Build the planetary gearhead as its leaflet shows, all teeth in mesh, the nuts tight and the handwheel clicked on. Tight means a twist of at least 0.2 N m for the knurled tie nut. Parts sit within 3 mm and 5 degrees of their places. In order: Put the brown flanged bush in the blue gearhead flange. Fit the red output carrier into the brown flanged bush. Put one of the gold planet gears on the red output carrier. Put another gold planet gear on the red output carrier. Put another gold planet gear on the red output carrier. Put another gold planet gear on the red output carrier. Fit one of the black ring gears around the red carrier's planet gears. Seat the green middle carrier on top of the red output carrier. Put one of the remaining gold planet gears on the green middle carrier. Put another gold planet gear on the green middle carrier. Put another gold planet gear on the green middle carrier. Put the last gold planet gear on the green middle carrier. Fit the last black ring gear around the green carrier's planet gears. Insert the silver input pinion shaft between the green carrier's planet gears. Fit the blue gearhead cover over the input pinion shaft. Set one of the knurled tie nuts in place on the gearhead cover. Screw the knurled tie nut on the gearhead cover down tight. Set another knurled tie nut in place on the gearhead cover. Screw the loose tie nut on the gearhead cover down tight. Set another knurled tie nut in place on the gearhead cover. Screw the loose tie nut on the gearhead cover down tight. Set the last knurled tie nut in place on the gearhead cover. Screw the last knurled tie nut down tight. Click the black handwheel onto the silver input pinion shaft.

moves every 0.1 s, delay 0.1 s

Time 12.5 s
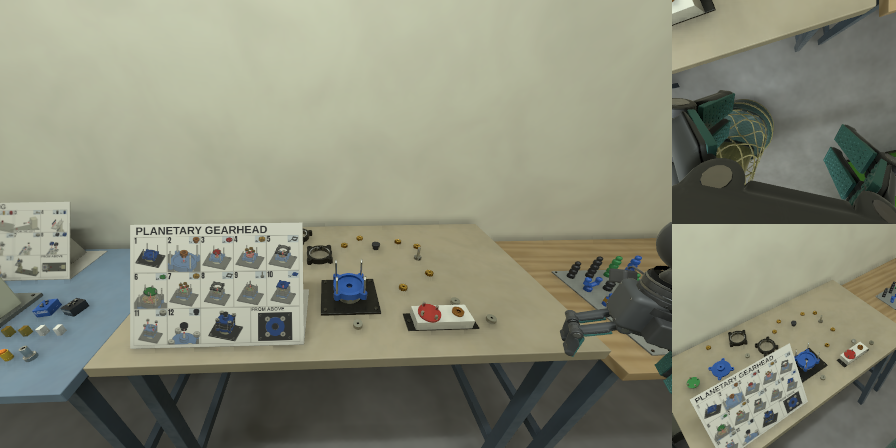C528 R615601316500600499587500450112e651500210 E530529

hold
R499498500
R499495500e500495500
R500491500e500490500
R500486500e500486501
R499482500e500482500
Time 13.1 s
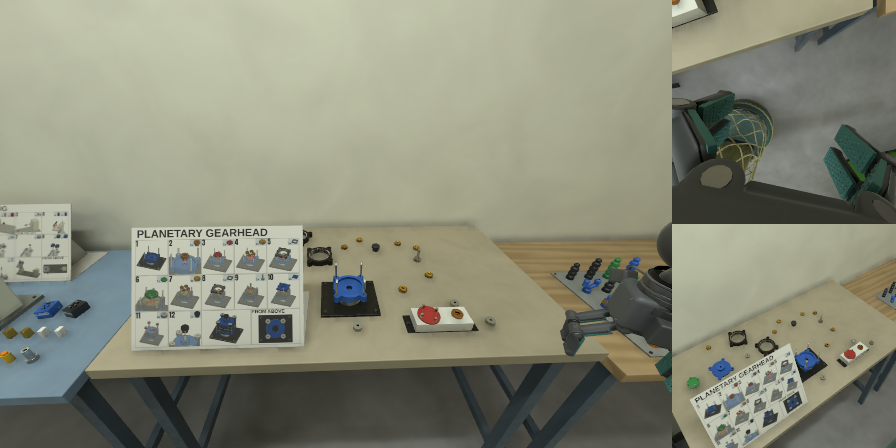C528 R615601315500600499587500450112e651500210 E530529

R499478501e500479500
R500475500e499478499
R500475500e499478498
R500477500e500479500
R499478500e500478501
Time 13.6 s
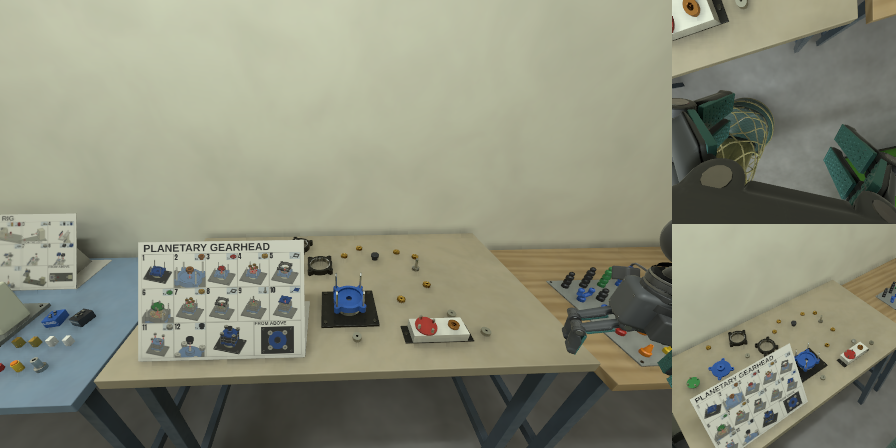C528 R615599316500600499587500450112e651501209 E530529

R499479500e500478501
R500477500e499478500
R500479500e500479500
R499480500e500480501
R499480501e500480501
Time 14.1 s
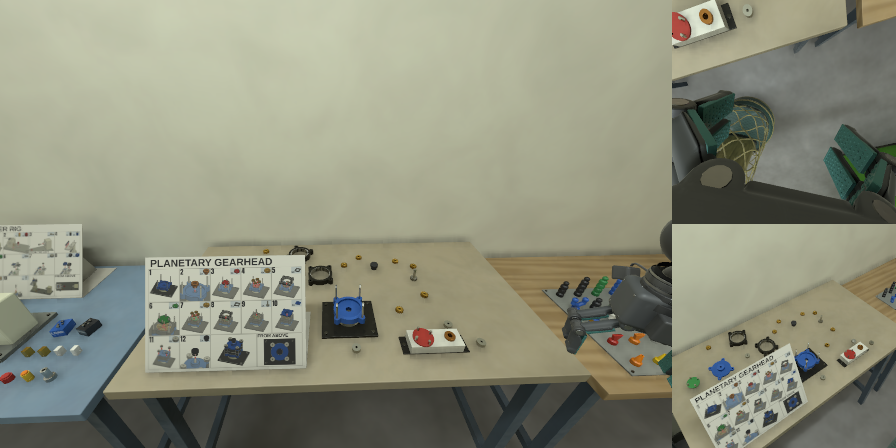C528 R615600315500600499587500450112e650500209 E530529

R500480501e500480501
R500480500e500480500
R499480500e500480500
R499479500e500480500
R500479500e500479500
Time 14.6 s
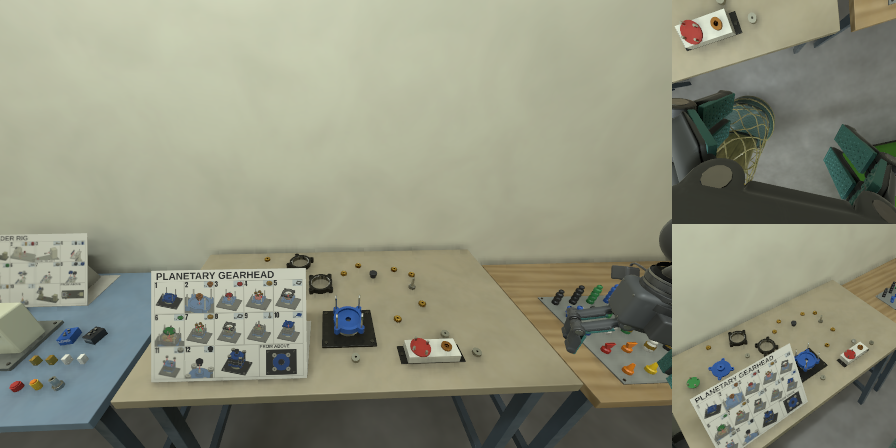C528 R615599316500600499587500450112e650500209 E530529

R500478500e500479500
R499479500e500479500
R499480500e500479501
R500480500e500479501
R500478500e500479500
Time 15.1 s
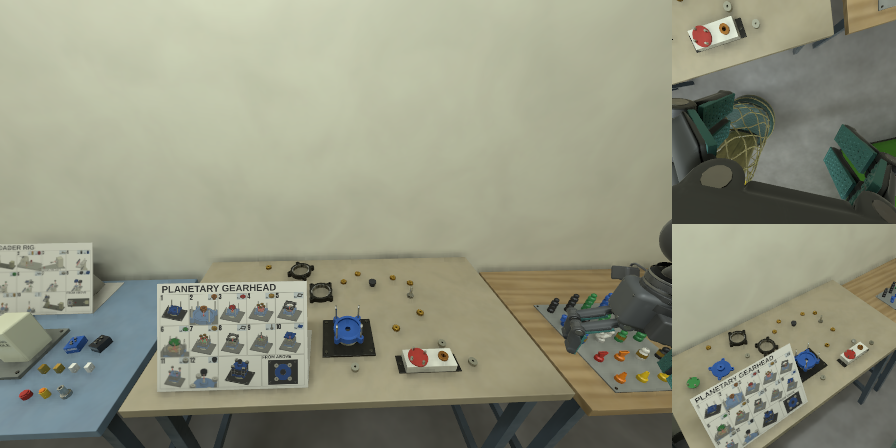C528 R615600316500600499587500450112e650501209 E530529

R499478500e500479500
R499478500e500479500
R499480500e500480501
R500482501e500480501
R500486500e501482503
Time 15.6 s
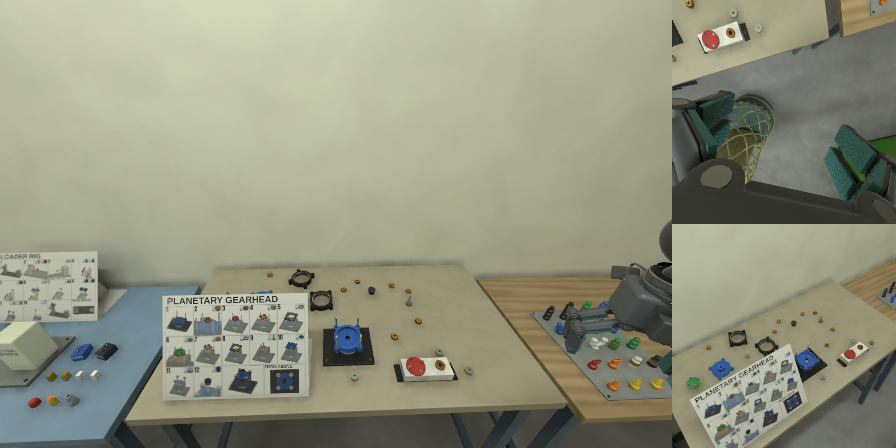C528 R615600315500600499587500450112e651501209 E530529

R499490500e501487502
hold
hold
hold
B500500502
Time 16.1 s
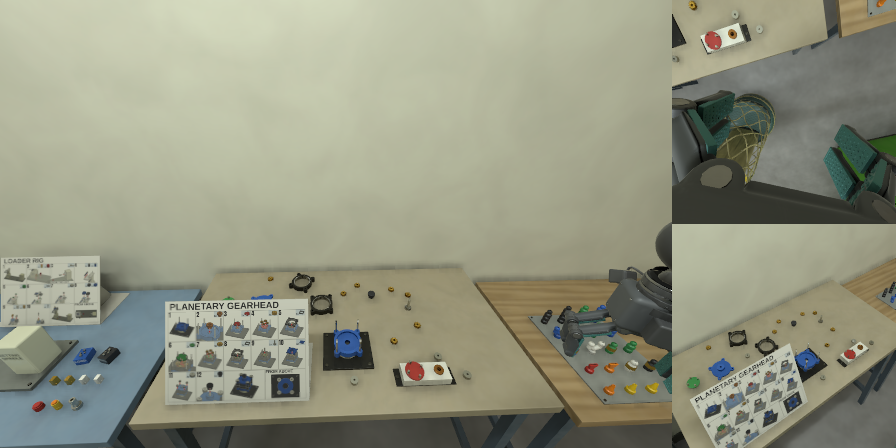C528 R615601315500600499587500450112e651500210 E530529

B500500508
B500500516
B500500524
R499500502 B500500531
B500500539
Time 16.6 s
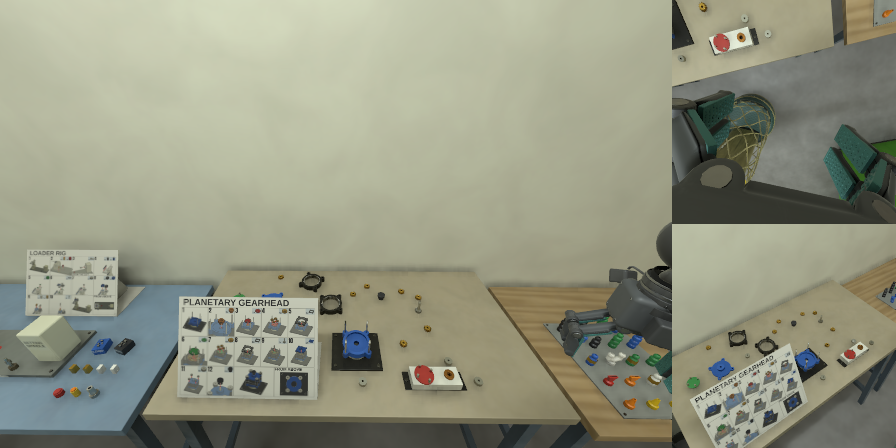C528 R615601316500600499587500450112e651500208 E530529

R499499501 B500500545
B500500551
B500500557
B500500563
R498500501 B500500568
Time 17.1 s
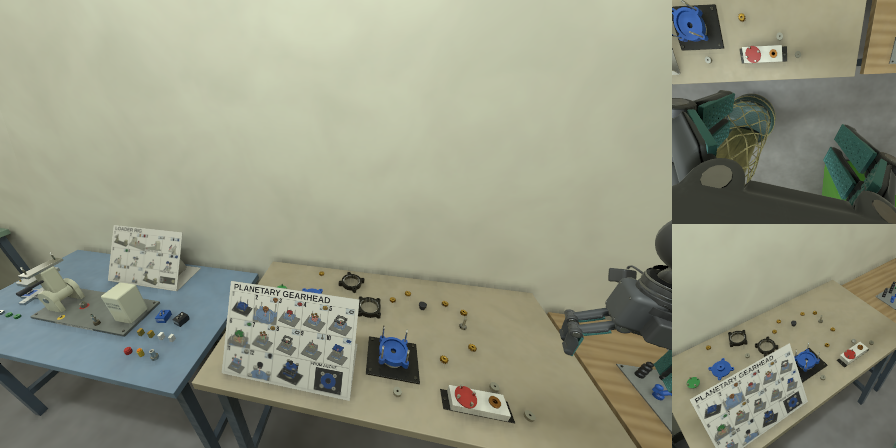C528 R615601316500600499587500450112e650500206 E530529

B500500572
R499499501 B500500575
B500500579
B500500580
B500500582
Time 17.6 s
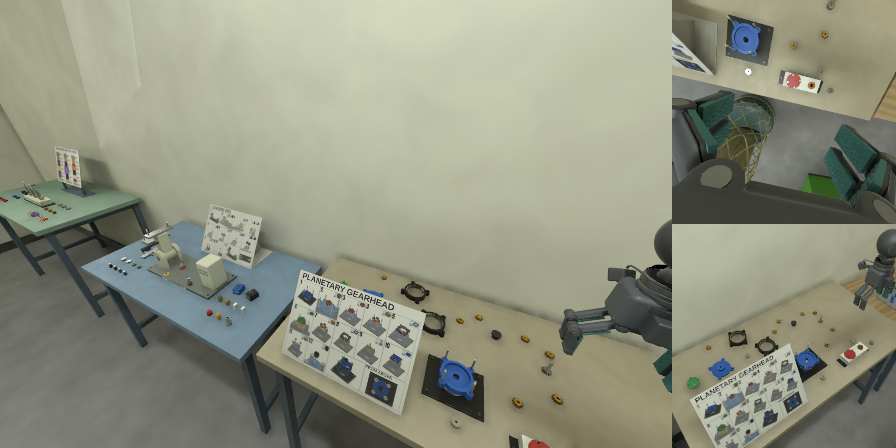C528 R615601316500600499587500450112e650500205 E530529

R498500501 B500500581
B500500582
B500500583
B500500582
B500500578
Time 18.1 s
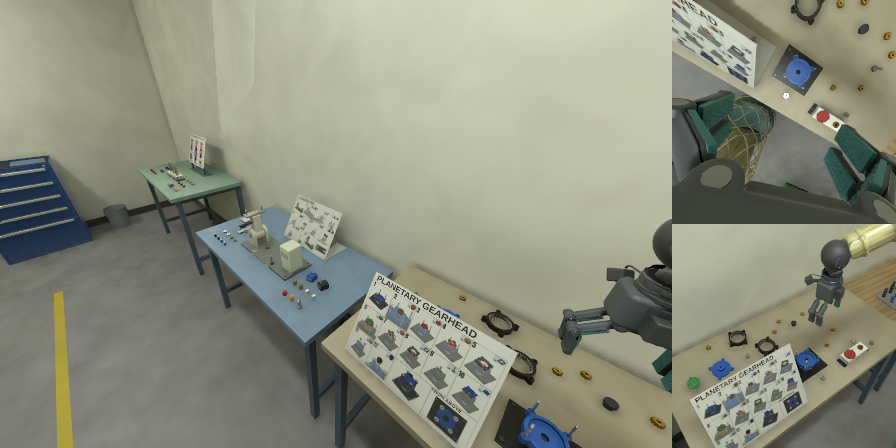C528 R614601316500600499587500450112e650499206 E530529

B500500575
R500499499 B500500572
B500500569
B500500563
B500500557
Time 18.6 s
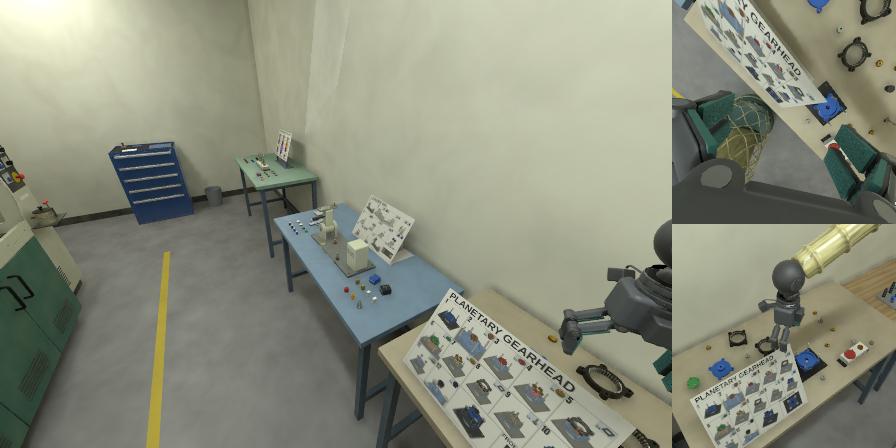C528 R615601316500600499587499450112e650499207 E530529

B500500553
B500500546
R500500499 B500500540
B500500533
R500499499 B500500525
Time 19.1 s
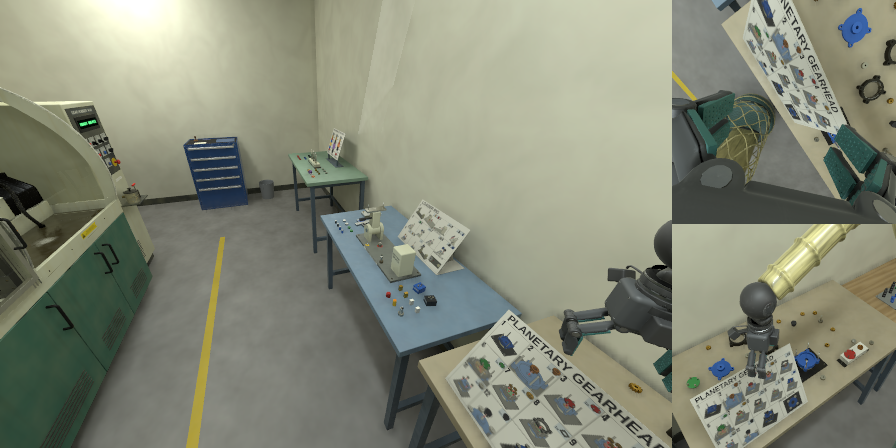C528 R615601316500600499587499450112e650499208 E530529

B500500518
R500499498 B500500510
R500500499 B502500503
B510500500
B523500499
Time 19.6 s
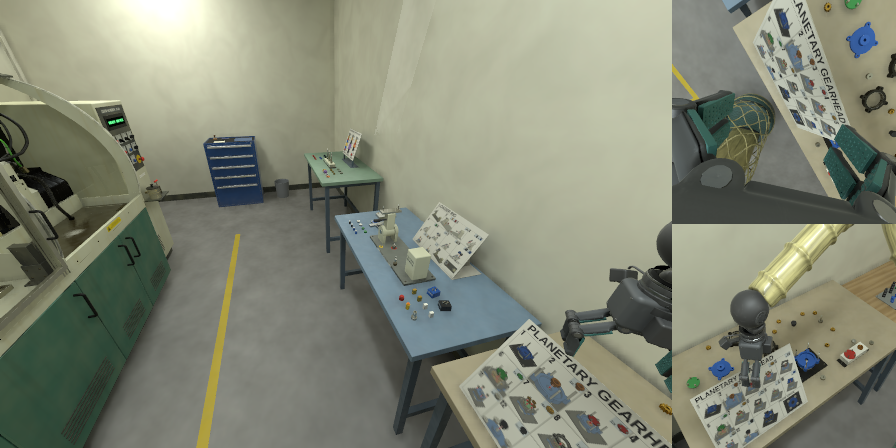C528 R615601316500600499587500450112e651500210 E530529

B536500499
B546500500
B552500500
B556500500
B556500500
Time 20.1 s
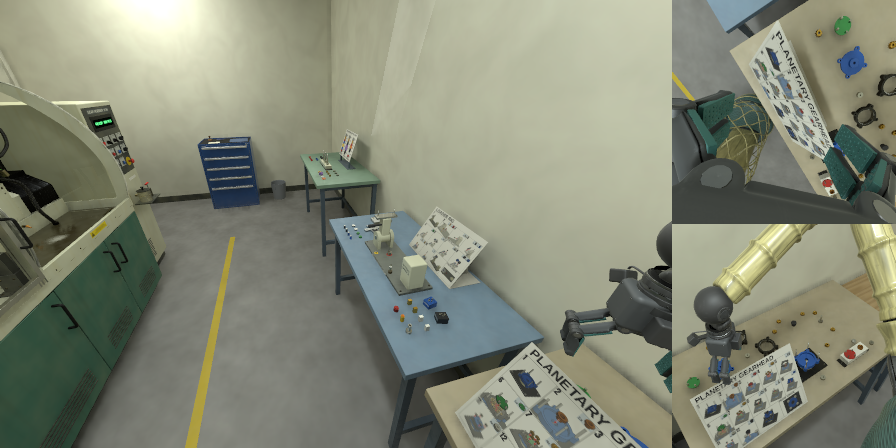C528 R615601316500600499587500450112e649500207 E530529

B553500500
B545500500
B535500500
B522500500
B509500499
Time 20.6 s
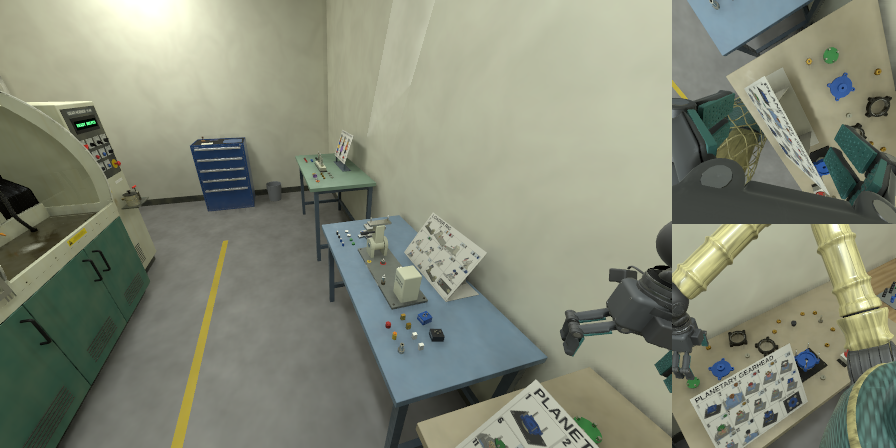C528 R615601315500600499587500450112e649500208 E530529

B502500494
B500500484
B500500472
R501500499 B499500461
R501500498 B499500451
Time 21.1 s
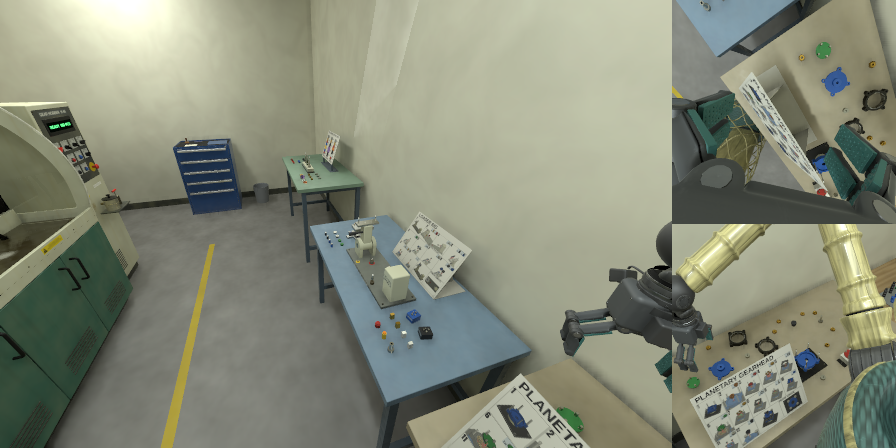C528 R615601315500600499587499450112e651499212 E530529

B500500442
B500500436
R500500500 B499500429
B499500425
B500500423
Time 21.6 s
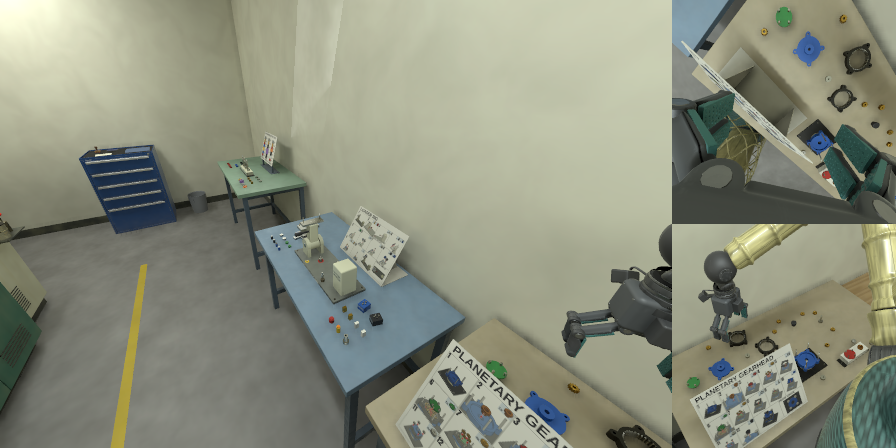C528 R615601315500600499587500450112e651500213 E530529

B500500423
B500500422
B500500426
B500500431
B500500437
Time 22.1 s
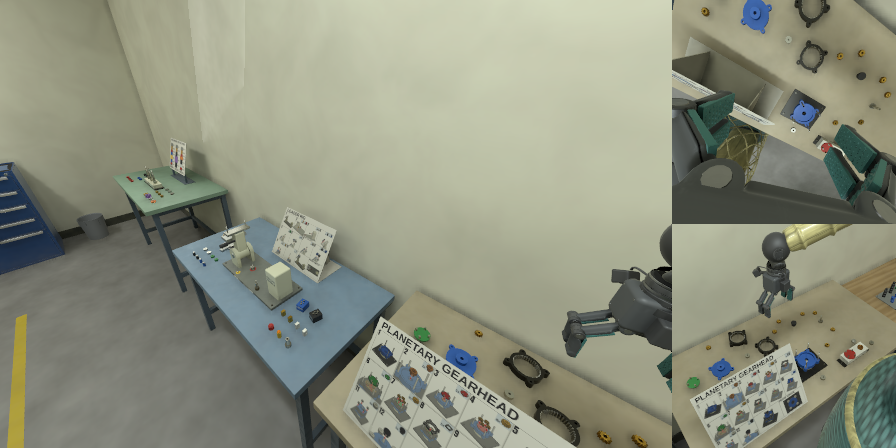C528 R615601315500600499587500450112e651500213 E530529

B500500445
B500500453
R498500502 B500500464
B500500475
B500500486
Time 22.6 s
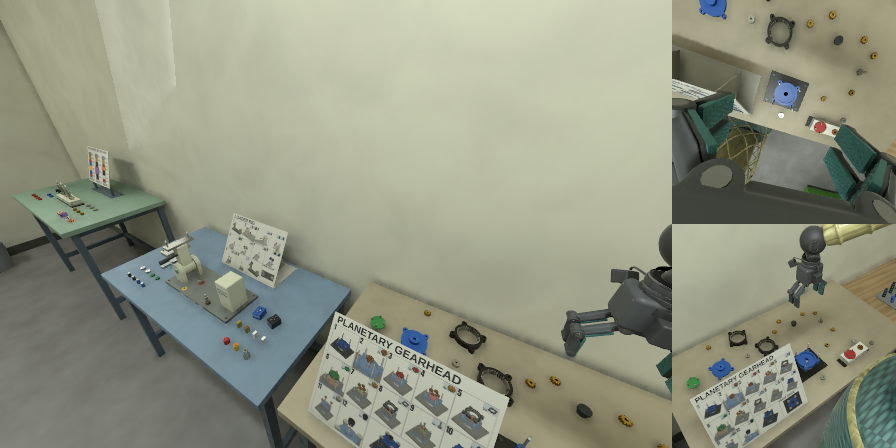C528 R615601315500600499587500450112e651500211 E530529

R499499502
hold
R499500501
R499500500
hold
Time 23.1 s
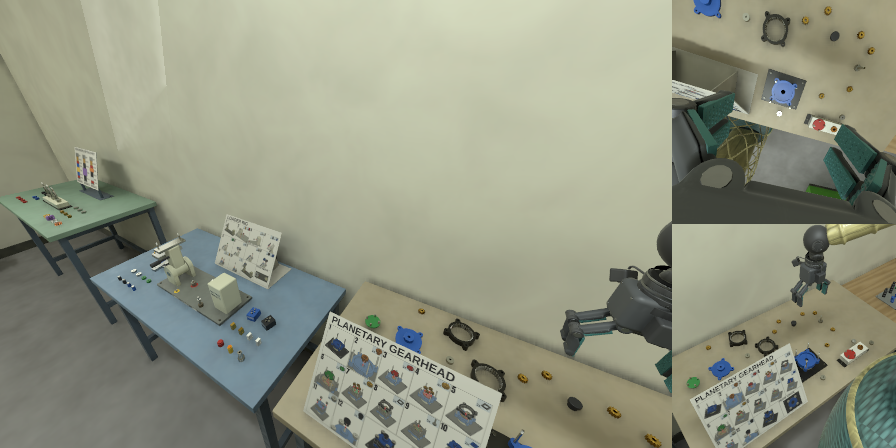C528 R615601316500600499587500450112e651500210 E530529

hold
E499501
E485507
E458520
E423536
E393551
E374560
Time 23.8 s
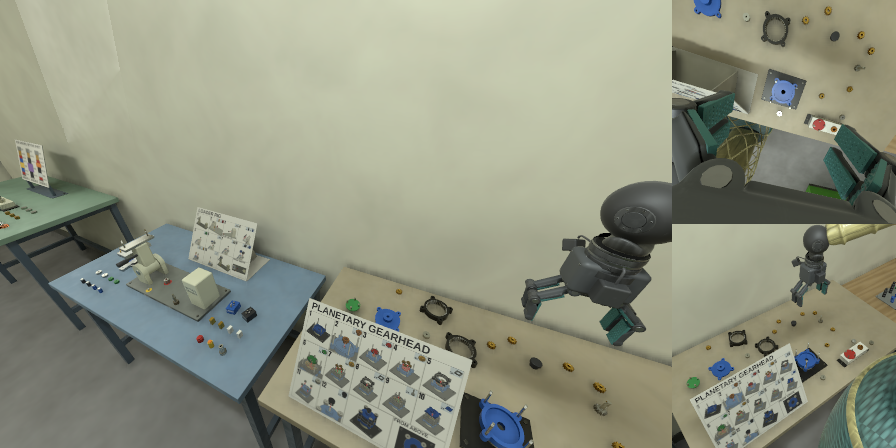C532 R601599332500600499593500464112e652498233 E522533

E370562
E380557
E405545
E441528
hold
